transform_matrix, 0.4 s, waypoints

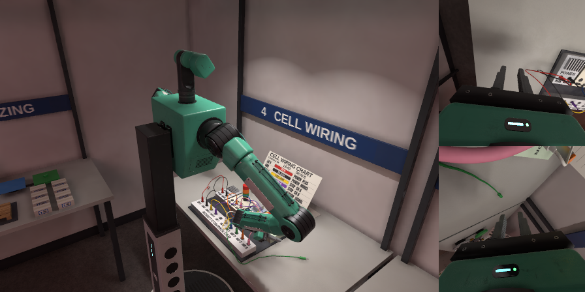R 319 -351 120, 73 -48 -50, 69 57 45, 27. L 444 449 191, 0 0 -100, 0 -100 0, 27. Base. Camera -508 -1103 1089, 50 76 -42, 83 -55 -1
right matrix: -0.068 0.685 0.725 0.319 0.665 0.573 -0.479 -0.351 -0.743 0.450 -0.495 0.120; gripper: 0.027
left matrix: 1.000 0.001 0.000 0.444 0.001 -1.000 0.000 0.449 0.000 0.000 -1.000 0.191; gripper: 0.027
base: 0.000 0.000 0.000

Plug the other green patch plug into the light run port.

right matrix: -0.343 0.730 0.591 0.385 0.366 0.683 -0.632 -0.420 -0.865 0.000 -0.502 0.044; gripper: 0.026
left matrix: 1.000 0.001 0.000 0.443 0.001 -1.000 0.000 0.449 0.000 0.000 -1.000 0.191
